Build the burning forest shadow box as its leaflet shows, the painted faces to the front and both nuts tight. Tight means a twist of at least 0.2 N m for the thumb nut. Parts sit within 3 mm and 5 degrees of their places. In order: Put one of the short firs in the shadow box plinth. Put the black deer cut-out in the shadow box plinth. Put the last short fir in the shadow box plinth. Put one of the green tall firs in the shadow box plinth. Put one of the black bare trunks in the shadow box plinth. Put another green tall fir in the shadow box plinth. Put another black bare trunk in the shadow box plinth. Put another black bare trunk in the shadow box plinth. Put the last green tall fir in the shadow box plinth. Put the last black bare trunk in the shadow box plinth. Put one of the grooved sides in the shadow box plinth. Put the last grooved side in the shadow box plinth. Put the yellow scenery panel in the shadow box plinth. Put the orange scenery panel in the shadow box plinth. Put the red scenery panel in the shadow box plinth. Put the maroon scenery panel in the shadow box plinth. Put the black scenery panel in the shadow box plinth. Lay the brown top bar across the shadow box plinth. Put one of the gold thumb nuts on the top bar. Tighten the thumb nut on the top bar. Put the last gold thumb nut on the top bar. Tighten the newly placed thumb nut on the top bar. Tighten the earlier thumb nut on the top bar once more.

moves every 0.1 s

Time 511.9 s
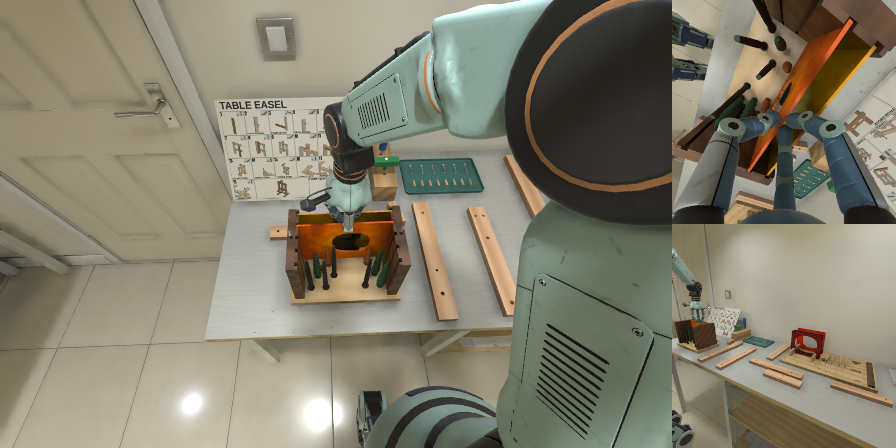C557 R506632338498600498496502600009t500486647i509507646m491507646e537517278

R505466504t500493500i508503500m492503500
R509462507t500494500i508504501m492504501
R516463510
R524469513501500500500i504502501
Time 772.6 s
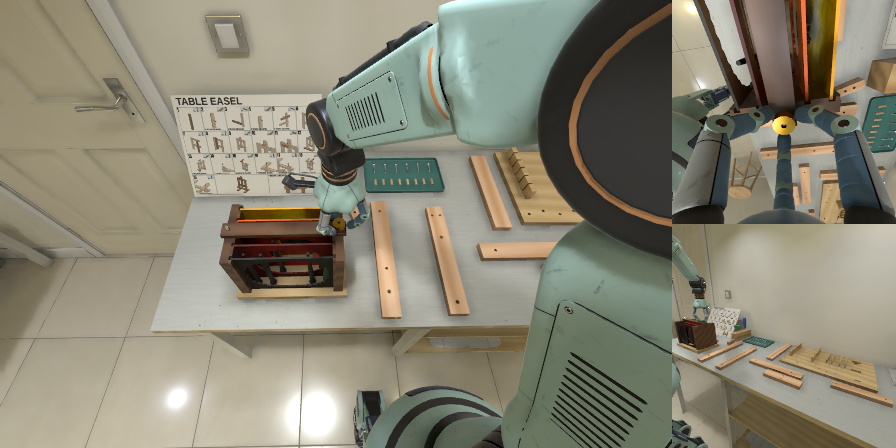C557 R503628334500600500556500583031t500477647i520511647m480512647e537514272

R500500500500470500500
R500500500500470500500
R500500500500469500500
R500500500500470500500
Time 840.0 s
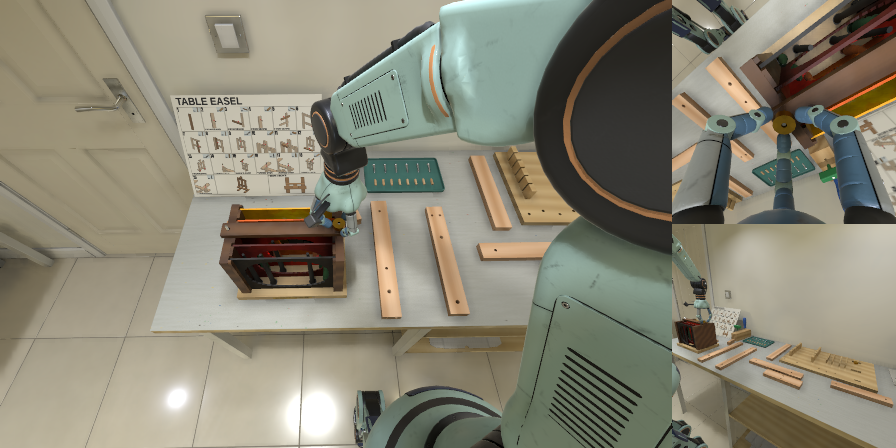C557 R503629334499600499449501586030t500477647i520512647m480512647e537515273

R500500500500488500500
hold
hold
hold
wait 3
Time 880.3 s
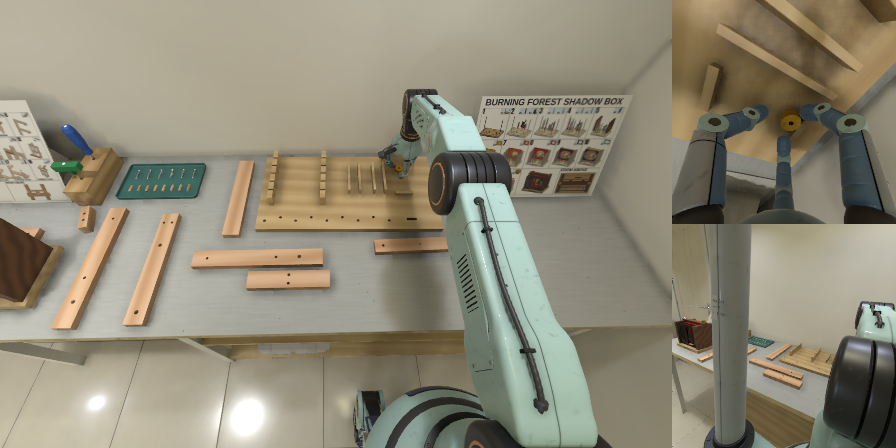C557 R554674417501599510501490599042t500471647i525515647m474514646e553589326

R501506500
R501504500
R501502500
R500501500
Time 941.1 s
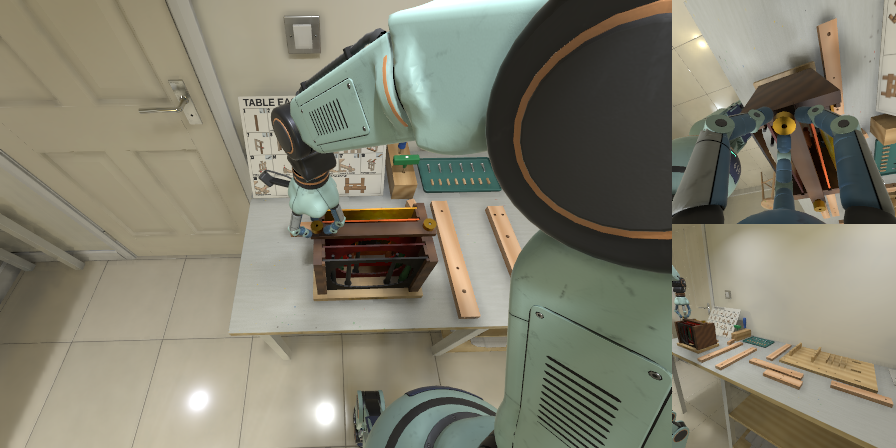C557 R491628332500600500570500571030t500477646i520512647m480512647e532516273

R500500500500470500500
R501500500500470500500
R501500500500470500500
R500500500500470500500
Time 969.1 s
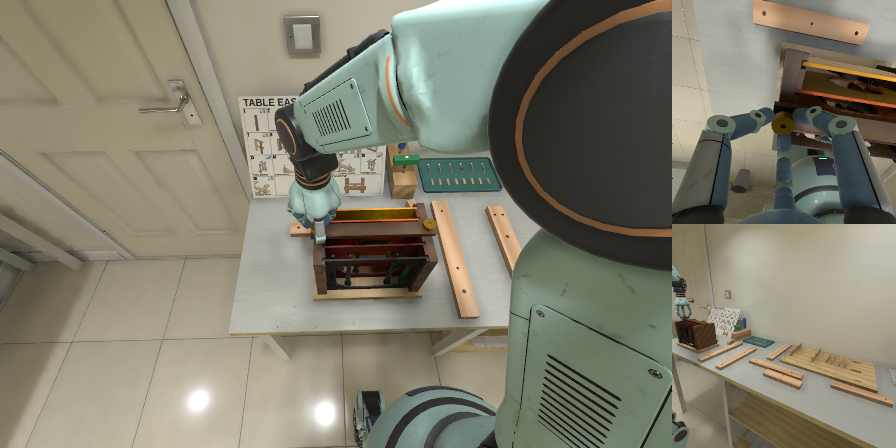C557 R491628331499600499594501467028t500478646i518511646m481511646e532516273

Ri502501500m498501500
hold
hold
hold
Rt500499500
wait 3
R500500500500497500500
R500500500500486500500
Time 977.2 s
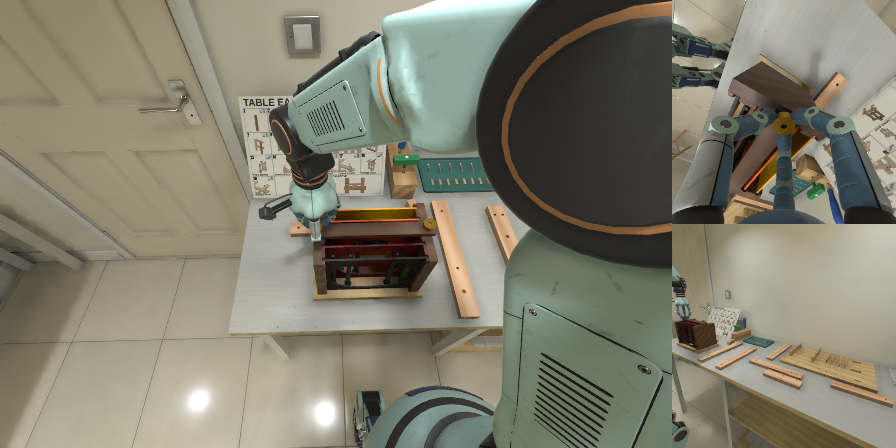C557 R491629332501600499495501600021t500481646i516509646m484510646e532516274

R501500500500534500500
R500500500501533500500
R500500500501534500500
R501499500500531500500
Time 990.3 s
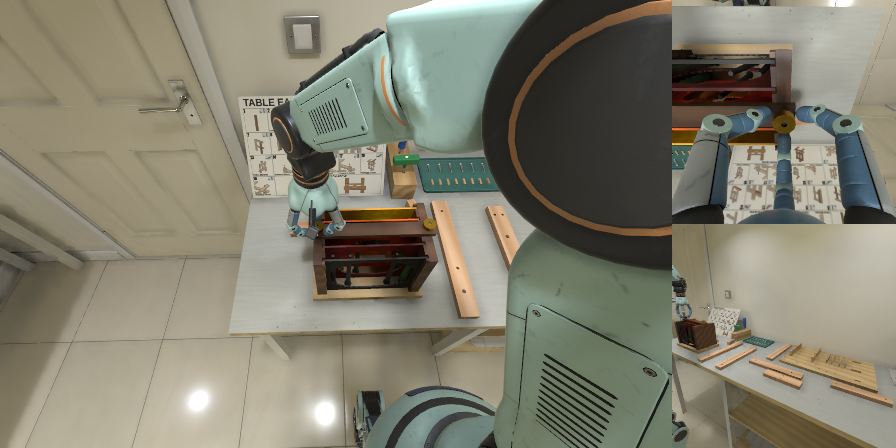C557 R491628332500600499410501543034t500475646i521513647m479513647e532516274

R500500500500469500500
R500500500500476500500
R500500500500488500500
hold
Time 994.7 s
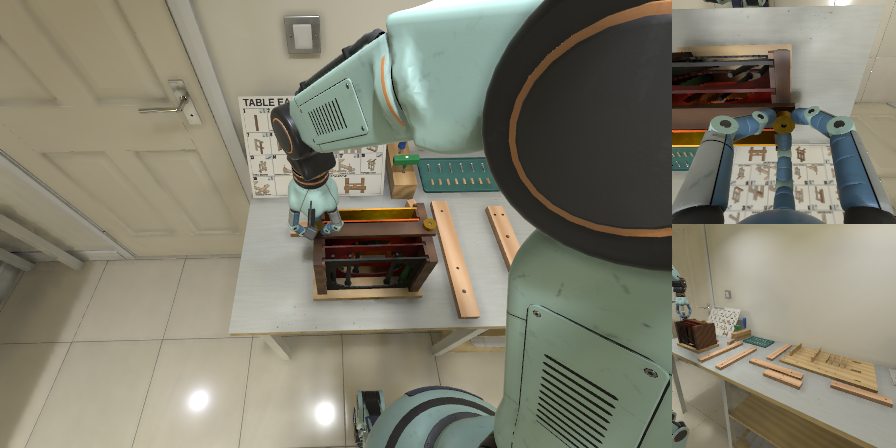C557 R491628332500600499417501556022t500481646i516509646m484510647e532516273

R500500500500537499500
R500500500500537500500
R501500500500537500500
R501499500500536500500
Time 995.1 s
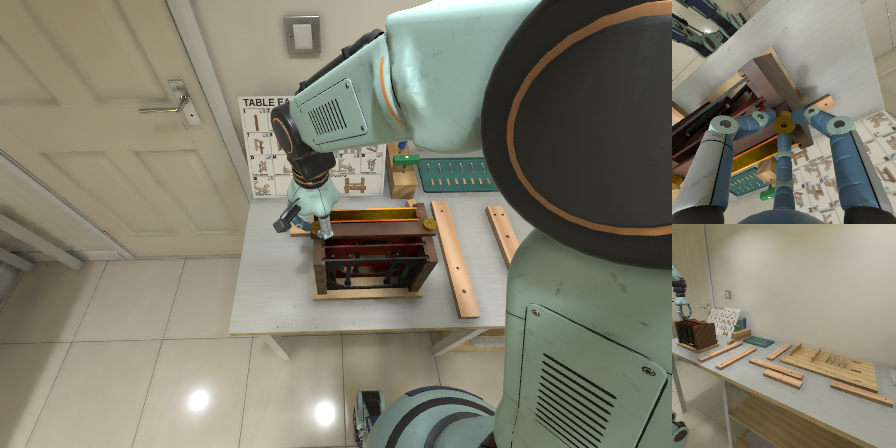C557 R491628332500600499459501591022t500481646i517509646m484510647e532516274

R500500500500536499500i491497496m507493496
R500500500500536499500
R500499500501537500500
R500500500501537500500
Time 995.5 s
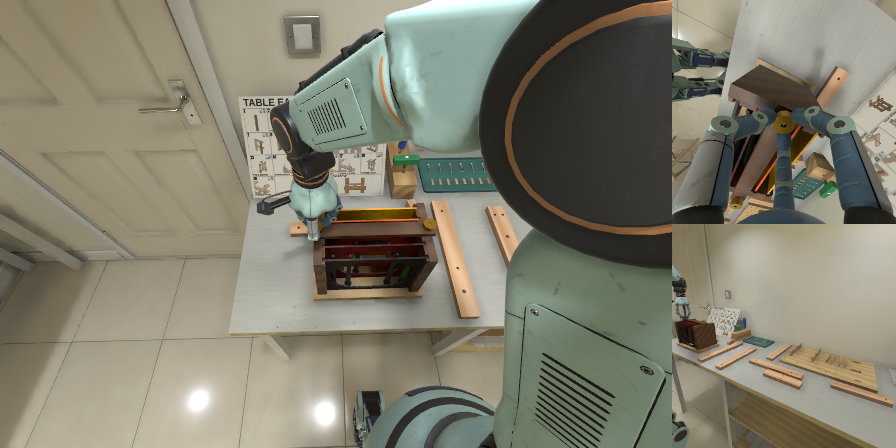C557 R491628332501600499513501599021t500481646i516509646m484509647e532516274

R501500500500537499500
R501499500500537499500
R500500500500536500500
R500500500500537500500
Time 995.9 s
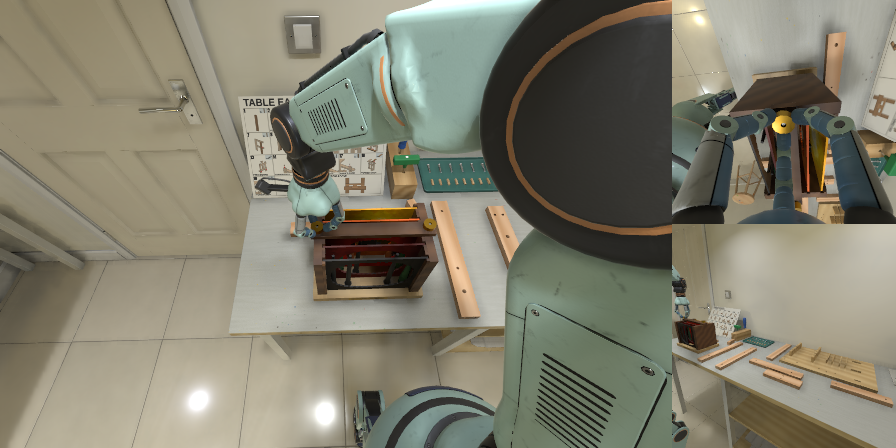C557 R491628332501600499563501577021t500481646i516509646m484509647e532516274

R500499500500536500500
R500500500500537499500
R500500500500536499500
R500499500500536500500
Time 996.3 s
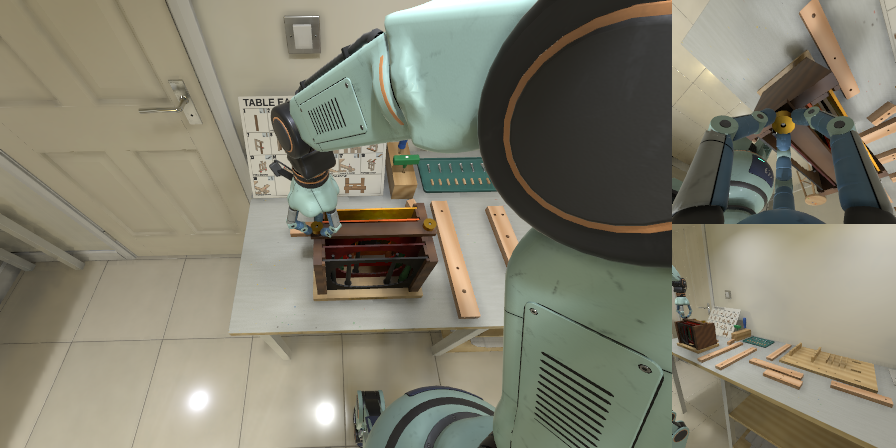C557 R491628332501600498592500539021t500481646i516509646m484509647e532516274

R501499500501536500500
R500500500501537499500
R500500500500537499500
R500500500500528500500t500507497i493496497m508496496
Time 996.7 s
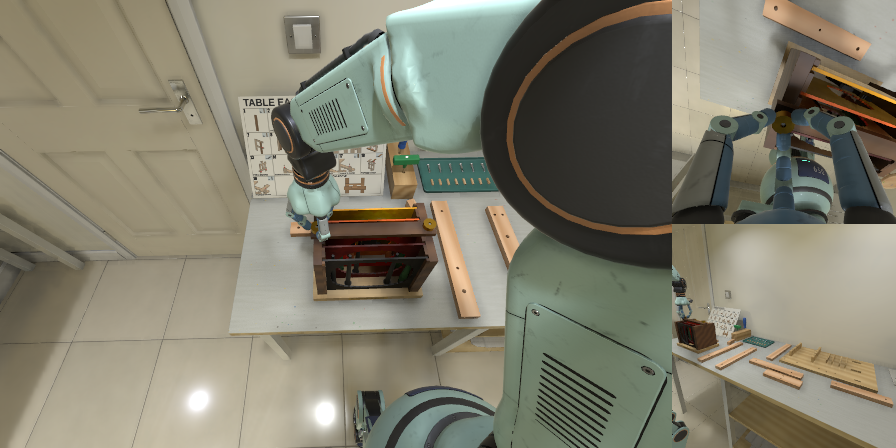C557 R491628331500600498598499479021t500481646i515509646m483509647e532516274

R500500500500514500500
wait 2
R500500500500500500500t500505498i495497498m506496497
Rt500502499i498499499m502499499
Rt500499500i501501500m499500500
Rt500497500i503502500m497502500
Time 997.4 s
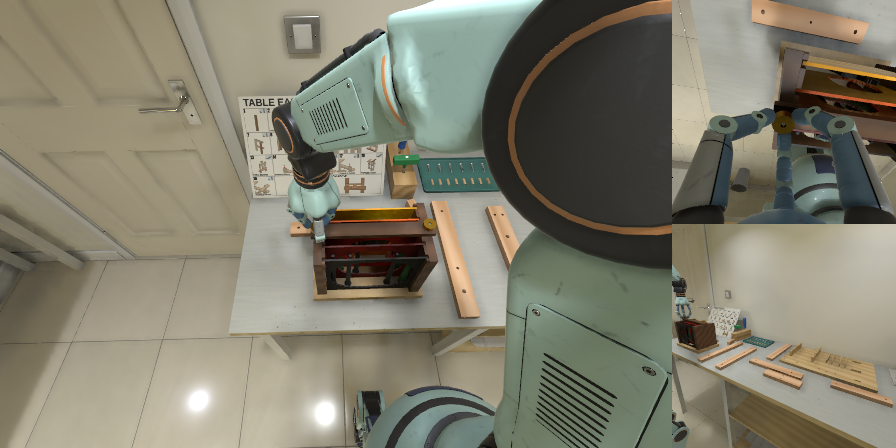C557 R491628331500600499594499467024t500480646i517510646m483510647e532516274

Rt500495500i504502500m496502500
hold
Rt500498500
Rt500499500i502501500m498501500
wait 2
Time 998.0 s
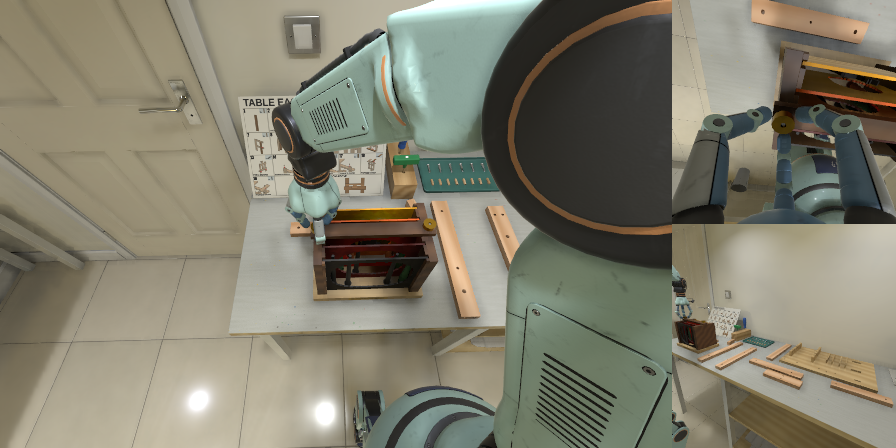C557 R491628331500600498594499467034t500475646i521512646m478513647e532516274

hold
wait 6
R500500500500493500500
R500500500500481500500
R500500500500472500500
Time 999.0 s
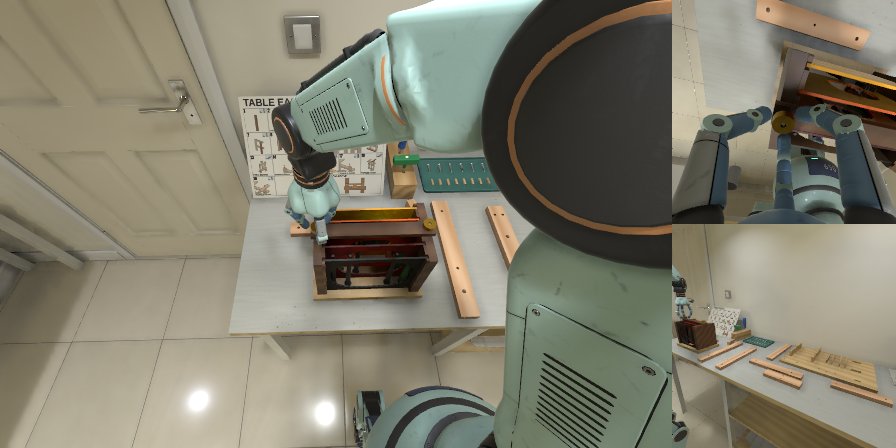C557 R491628331500600499598499479034t500475646i521512646m478513647e532516274

R500500500500469501500
R500500500500470501500
R500500500500469500500
R500500500500469500500
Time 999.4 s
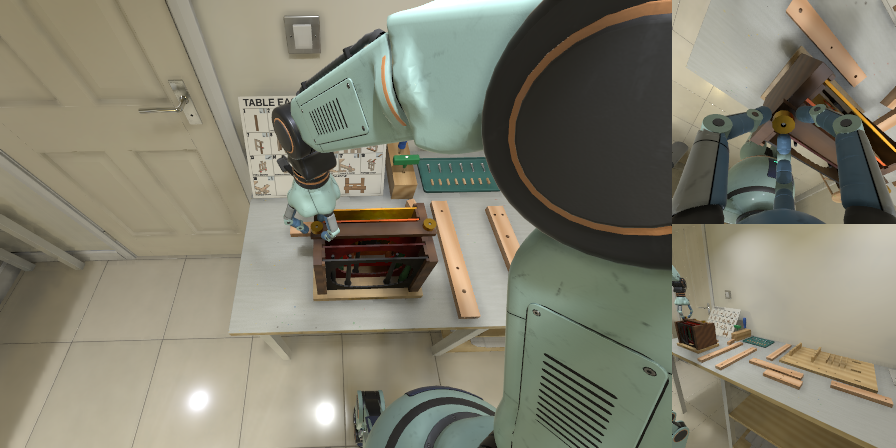C557 R491628331500600499597500526034t500475646i521512646m478513647e532516274

R500500500500470500500
R500500500500470500500
R500500500499469501500
R500500501499469501500
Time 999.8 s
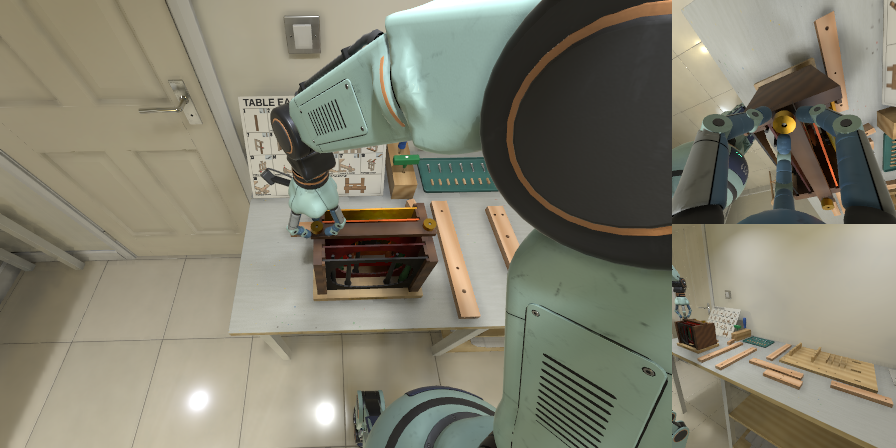C557 R491628331500600498575501566034t500475646i521512646m478513647e532516274

R500500501500469500500
R500500500500469500500
R500500499500470500500
R500500500500470501500
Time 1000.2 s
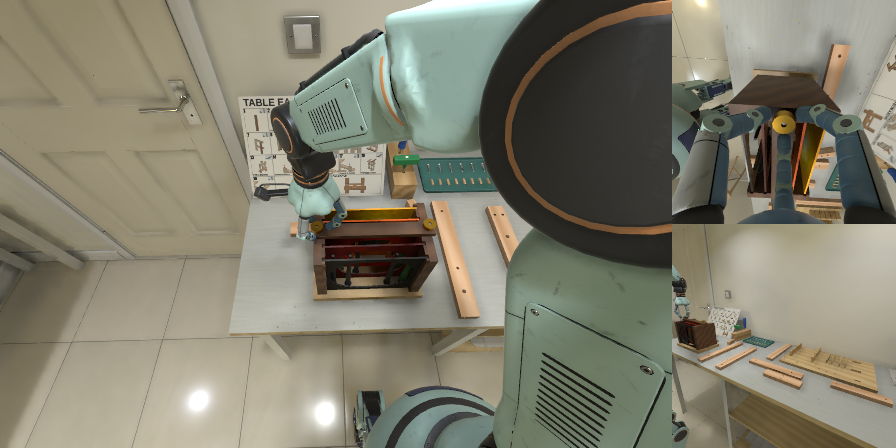C557 R491628332501600499537501593034t500475646i521512646m478513647e532516274

R500500500500469501500
R500500500500469500500
R500500500500469500500
R500500500500470500500
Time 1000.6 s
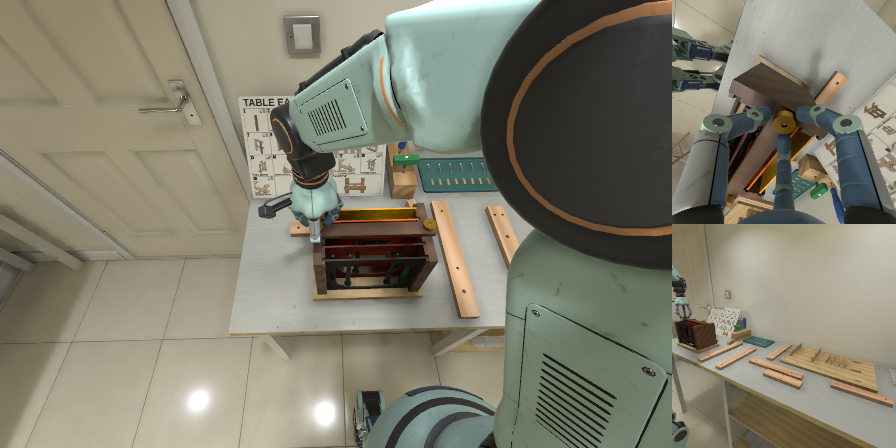C557 R491628332501600499497501600034t500475646i521512646m478513647e532516274

R500500500500470500500
R500500500500470500500
R500500500499469501500
R500500500499469501500
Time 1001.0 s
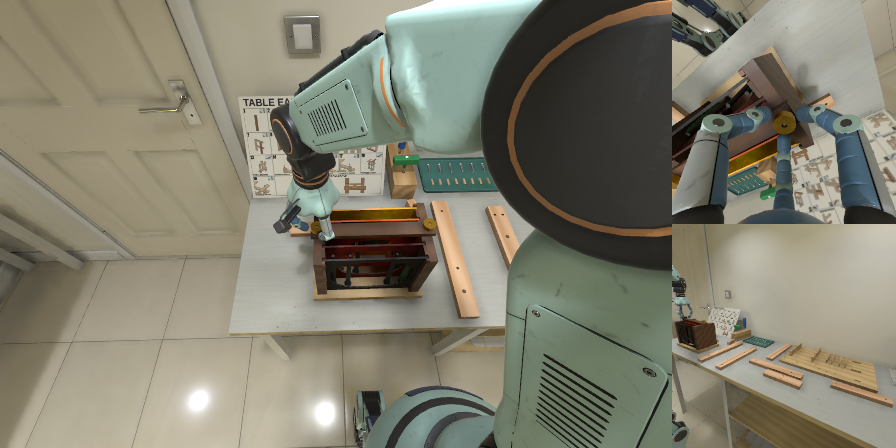C557 R491628332500600499448501585034t500475646i521512646m478513647e532516274

R500500500500469500500
R500500500500470500500
R500500500500470500500
R500500500500469500500
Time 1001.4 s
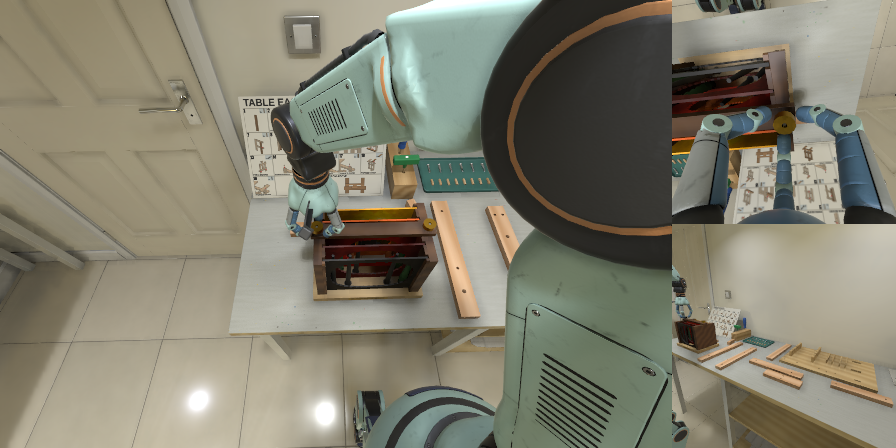C557 R491628332501600499418501558034t500475646i521512646m478513647e532516274

R500500500500476500500
R500500500500489500500
hold
hold
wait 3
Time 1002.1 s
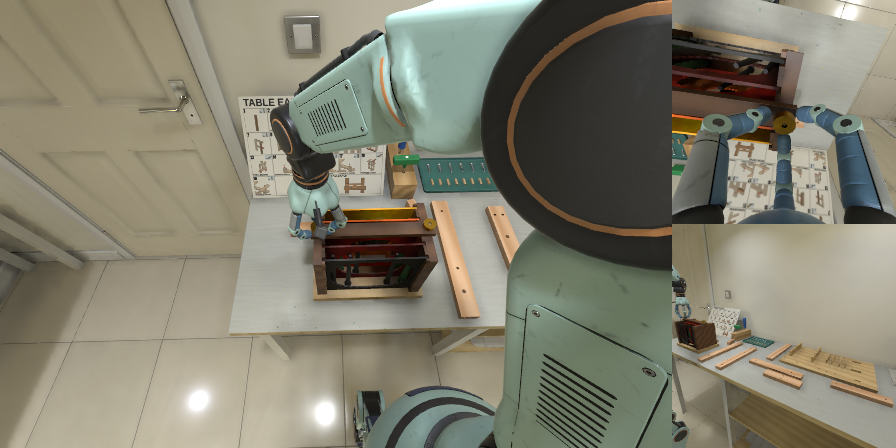C557 R491628332501600499406501533034t500475646i521512646m478513647e532516274

hold
Rt500504501i497498501m505497500
hold
Rt500505500i496498500
Rt500506500i495497500m505497500
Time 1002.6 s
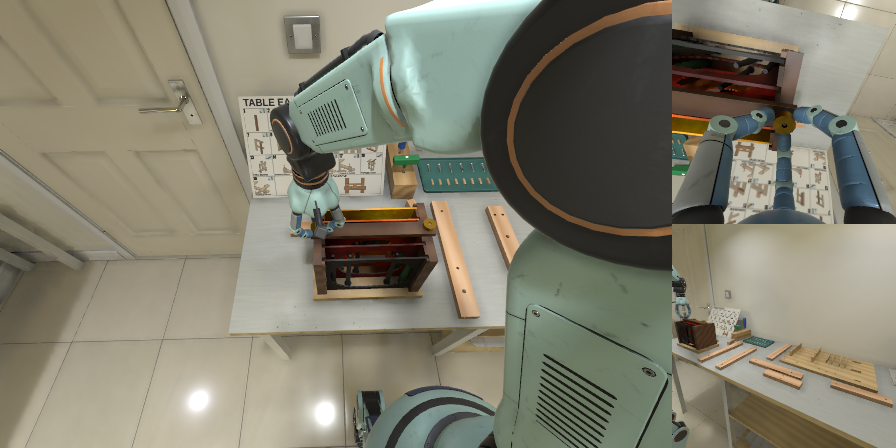C557 R491628332501600499406501533026t500479647i519511647m482511647e532516274

Rt500506500i495497500m501499500
Rt500503500i499500500
Rt500503498i495497497m505497497
Rt500505497i493496496m508495496
hold
Rm507496497
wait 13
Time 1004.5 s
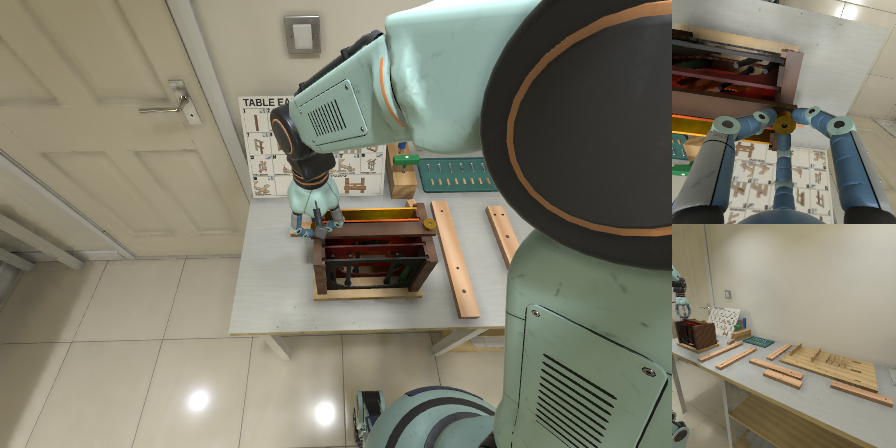C557 R491628332501600499406501534022t500482647i517510647m483510647e532516274

R500500500500509500500
R500500500500525500500
R500500500500536500500
R500500500500539500500
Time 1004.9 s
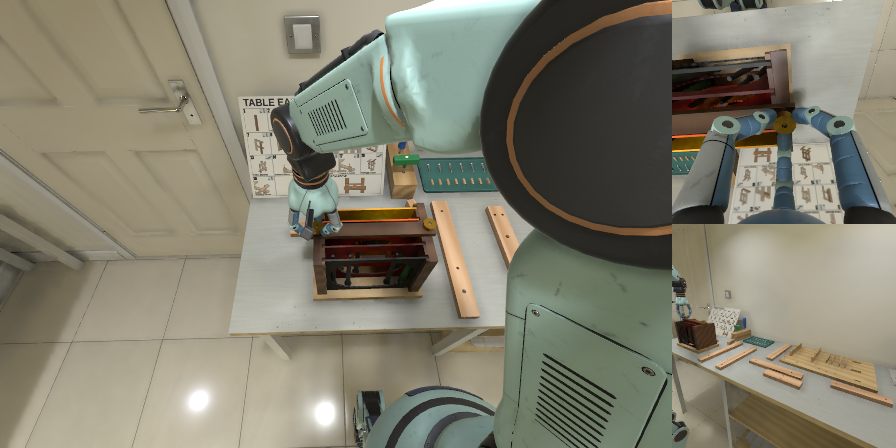C557 R491628332501600499417501555022t500482647i517509647m483510647e532516274

R500500500500540500500
R500500500500540499500i492497496m507495496
R500500500500539499500t500506497i491496496m508494496
R500500500500539500500
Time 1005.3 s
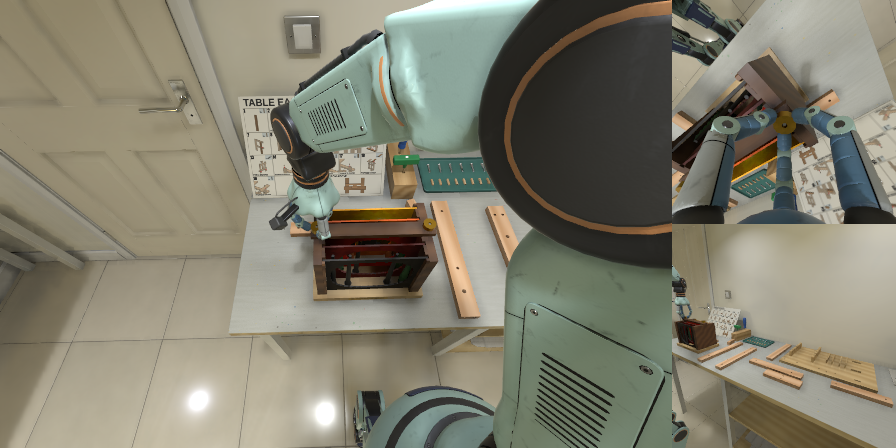C557 R491628332501600498469502595021t500482647i517509646m484510646e532516274

R500500500501539500500
R500500500501540499500
R500499500500540499500t500507497
R500499500500539500500
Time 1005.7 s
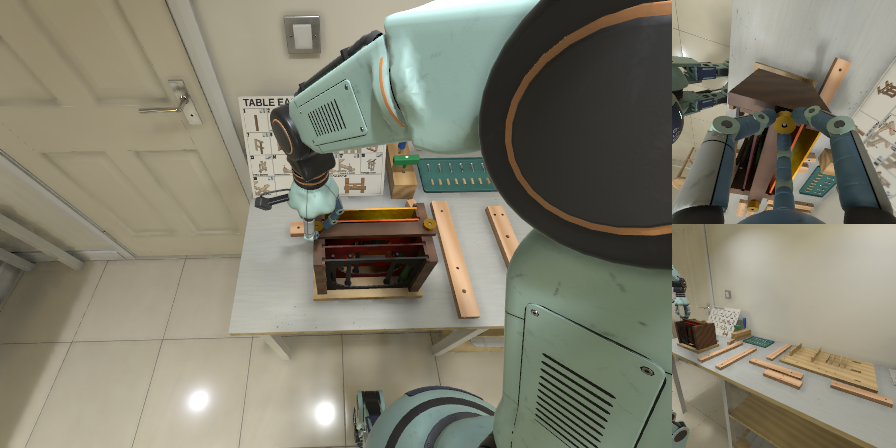C557 R491628332501600499521501598021t500482646i517509646m484509646e532516274

R500500500500540500500
R500500500500539500500
R500500500500539499500
R500499500500540499500
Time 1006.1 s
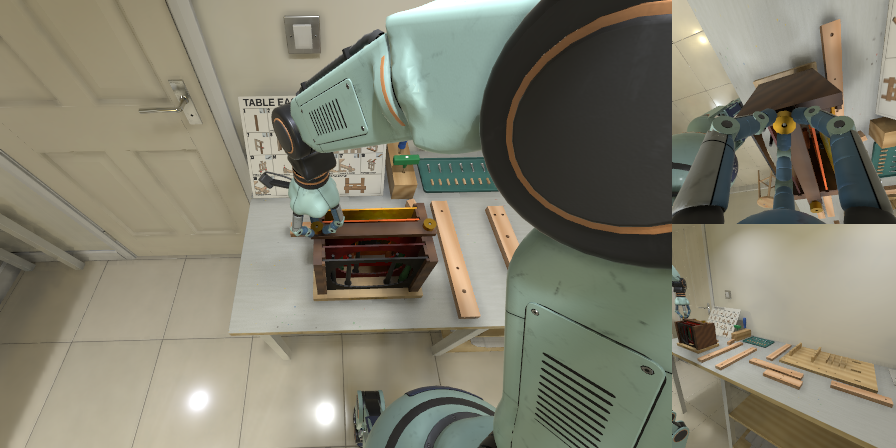C557 R491628331500600498577501564021t500482646i517509646m484509646e532516274

R500500500500541499500
R500500500500540500500
R500499500501539500500i490497496
R500499500500540499500t500505498i492498497m506495497
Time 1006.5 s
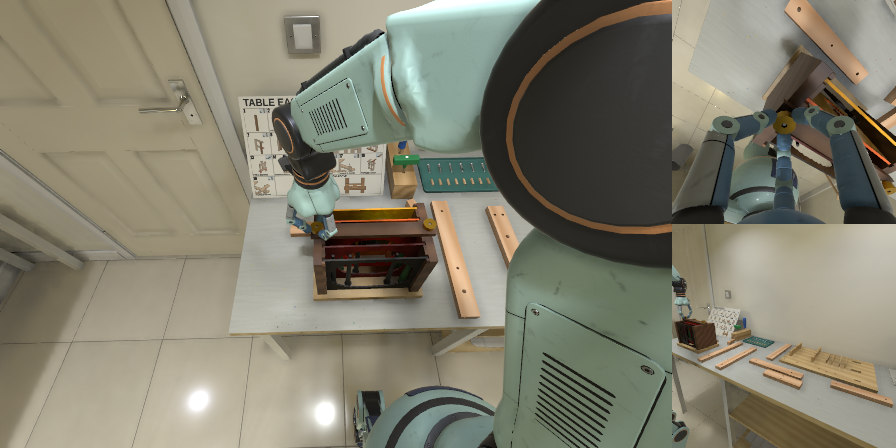C557 R491628331500600499600500509021t500482646i517509646m484509646e532516274

R500500500500539499500t500506497i491498496m507494496
R500500500500531500500t500505498i493499497m505495497
R500499500500516500500
Rm505497497
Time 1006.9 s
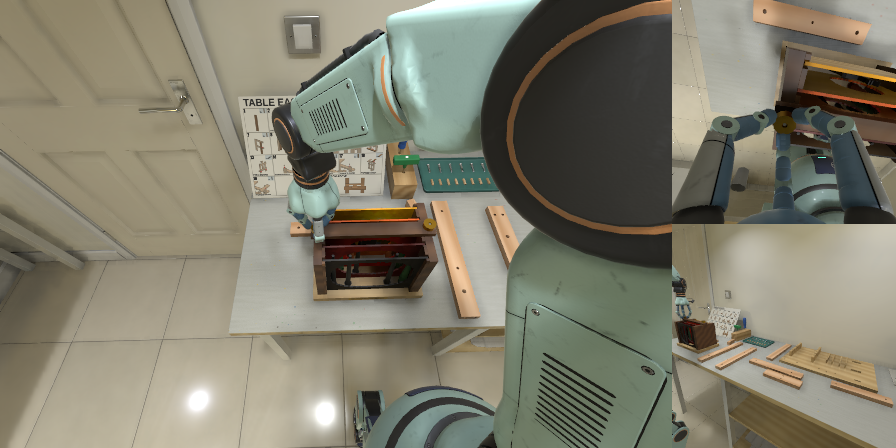C557 R491628331500600498594500467021t500482646i517509646m483508646e532516274

Rm506497498
Ri492497497
R500500500t500503499i496498499m503498499
Rt500499500i500499500m500500499
Rt500498500i502501500m498501500
Rt500496500i503502500m496502500
Rt500494500i504503500m495503500
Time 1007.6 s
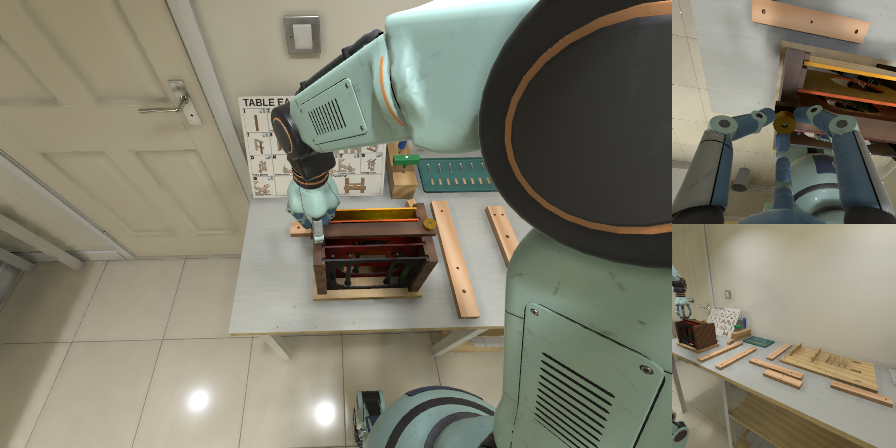C557 R491628331500600498594499466027t500479647i519511647m481510646e532516274

Rm497503500
Rt500497500
hold
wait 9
R500500500500493500500
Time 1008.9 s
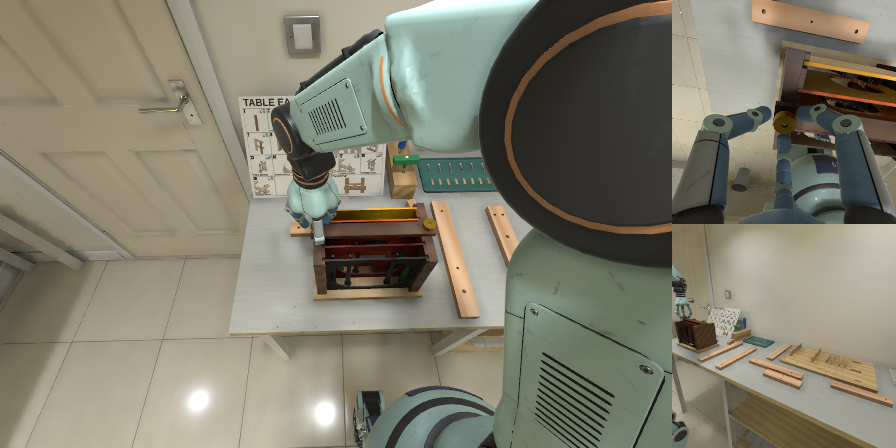C557 R491628331500600498594499466034t500475647i522513647m478512646e532516274

R501500500500481500500
R501500500500472500500
R500500500500469501500
R500500500500470501500
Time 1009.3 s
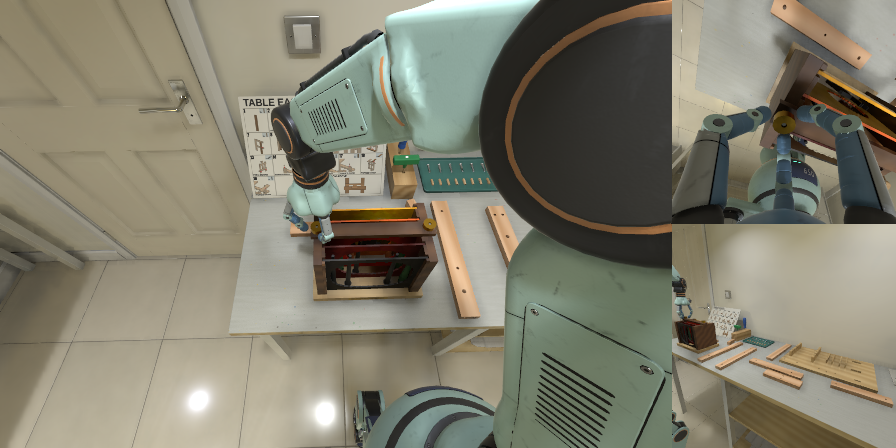C557 R491628331500600498600500497034t500475647i522513647m478512646e532516274

R500500500500470500500
R500500500500469500500
R500500501500469500500
R500500501500470500500
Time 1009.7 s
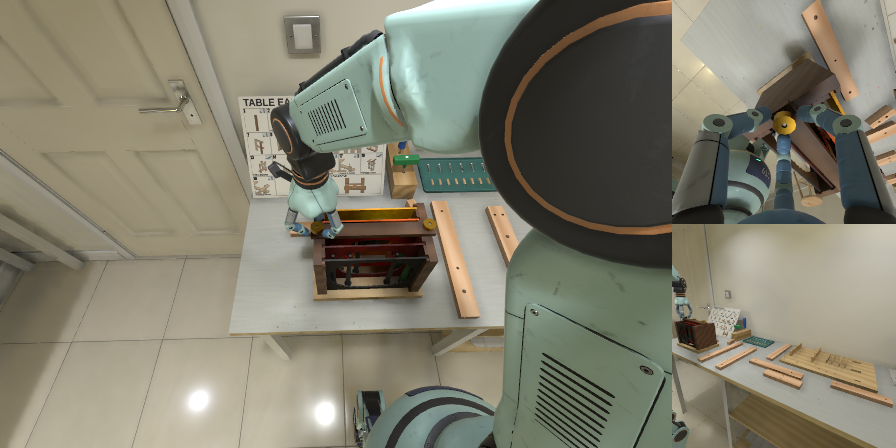C557 R491628332501600499588500547034t500475647i522513647m478512646e532516274

R500500500499470501500
R500500500499469501500
R500500500500470500500
R500500500500469500500
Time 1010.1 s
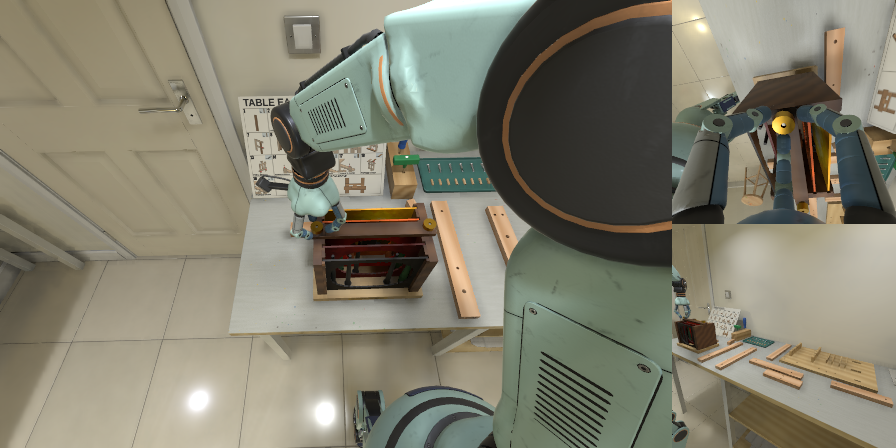C557 R491628332501600498558501581034t500475647i522513647m478512646e532516274

R500500500500469500500
R501500500500469501500
R501500500500470501500
R500500500500470500500
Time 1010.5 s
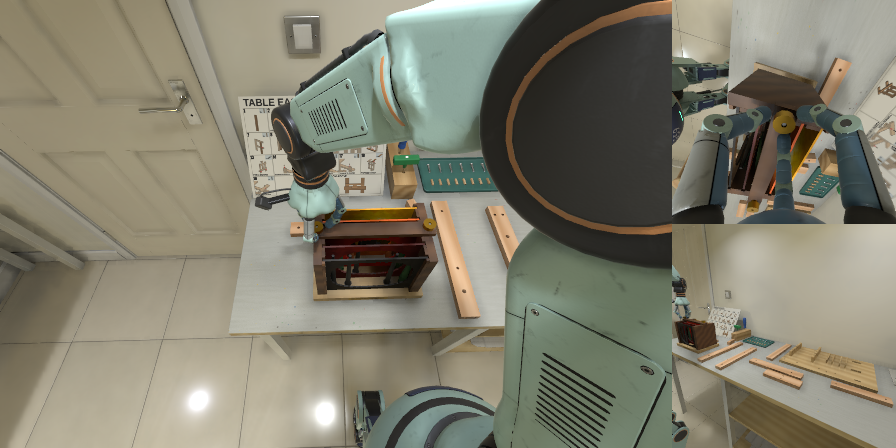C557 R491628332501600499515501599034t500475647i522513647m478512646e532516274

R499500500500469500500
R500500500500469500500
R500500500500470500500
R500500500500469500500
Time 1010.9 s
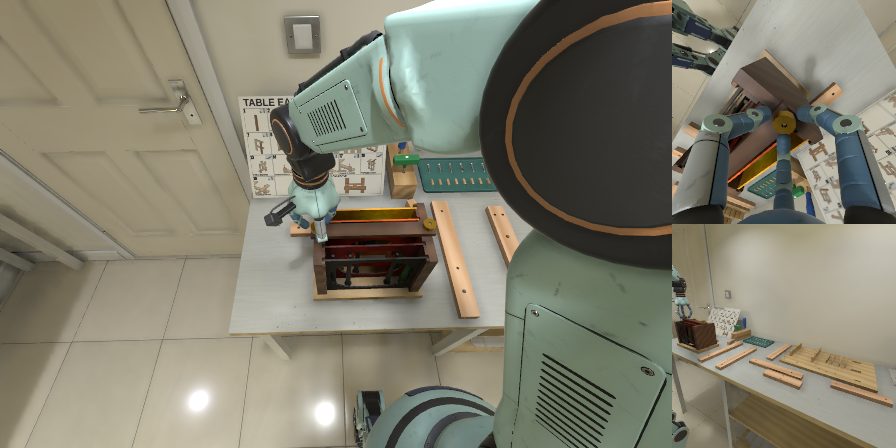C557 R491628332501600499470501595034t500475647i522513647m478512646e532516274

R500500500499469501500
R500500499499470501500
R500500500500469500500
R500500500500469500500
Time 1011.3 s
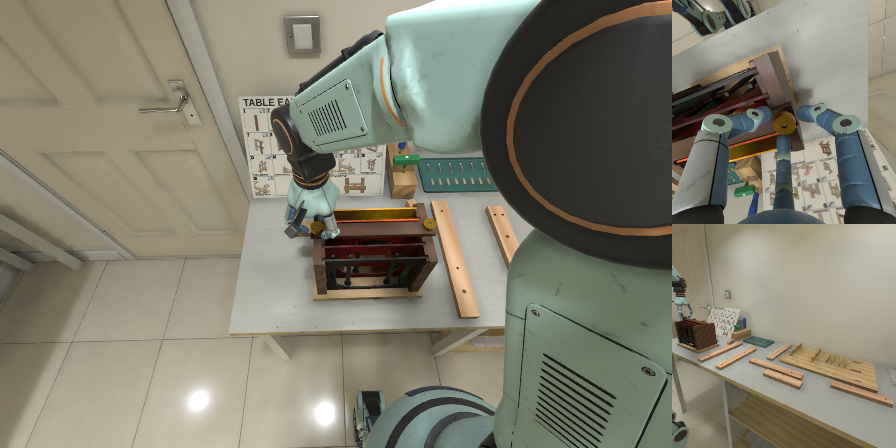C557 R491628332501600499430501571034t500475647i522513647m478512646e532516274

R500500500500469500500
R500500500500470500500
R500500500500477501500
R500500500500489501500
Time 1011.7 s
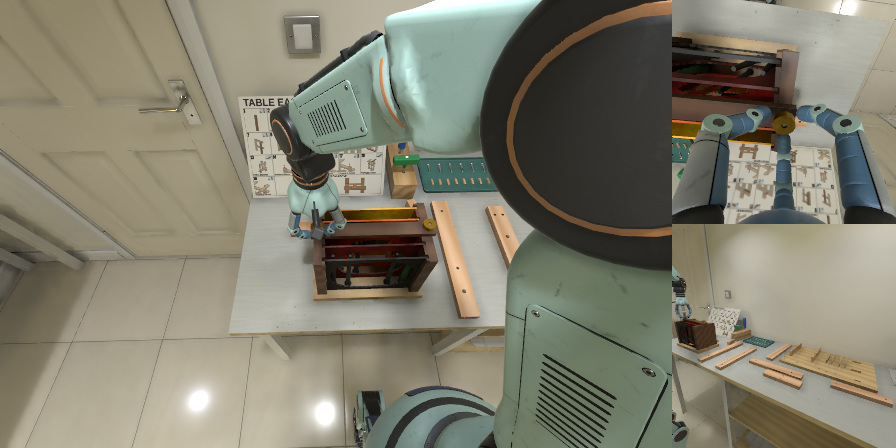C557 R491628331500600499407501536034t500475647i522513647m478512646e532516274

hold
hold
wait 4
Rt500505500i495497500m504498500
hold
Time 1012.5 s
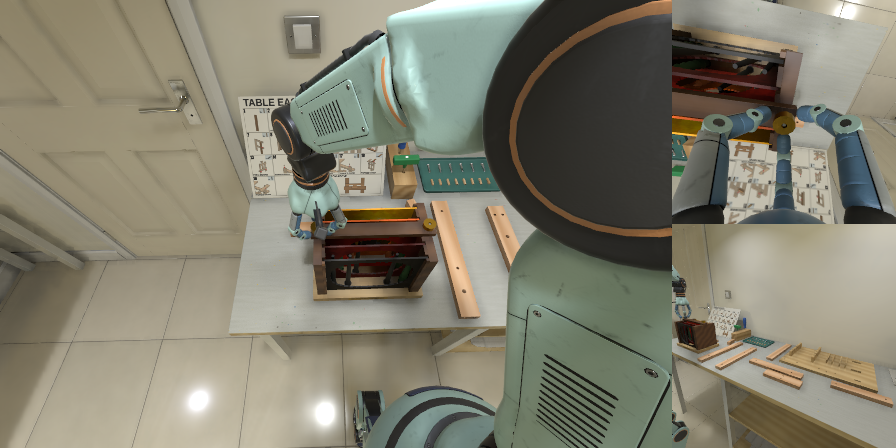C557 R491628331500600499406500534033t500476647i521512647m479512646e532516273

Rt500505500i495497500m504498500
Rt500505500i495497500m504498500
Rt500505500i495497500m504498500
Rt500501500i498499499m502499500
Rt500504497i494496496m505497497
